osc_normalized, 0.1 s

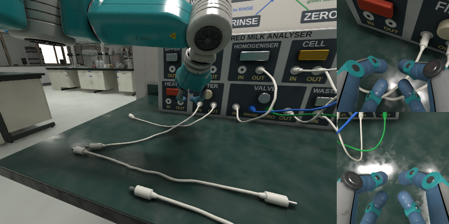R 449 -368 229, 57 0 -82, -57 -71 -40, 22, tips 0 -18 123, 18 0 123, 0 18 123, -18 0 123. L 576 109 106, 68 27 -68, 71 -47 52, 22, tips 0 18 123, 18 0 123, 0 -18 123, -18 0 123. Base. Head 19 19. Camera 167 30 192, 89 31 -33, 32 -95 0

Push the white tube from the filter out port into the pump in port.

[0.000, 0.000, 0.000, 0.000, 0.000, 0.000, 0.64, 0.000, 0.000, 0.000, 0.000, 0.000, 0.000, 0.000, 0.000, 0.000, 0.000, 0.000, 0.000, -0.017, 0.091, -0.008, -0.002, 0.004, 0.098, 0.65, 0.000, 0.000, 0.000, 0.000, 0.000, 0.000, 0.000, 0.000, 0.000, 0.000, 0.000, 0.000, 0.000, 0.000, 0.000, 0.000, 0.000]
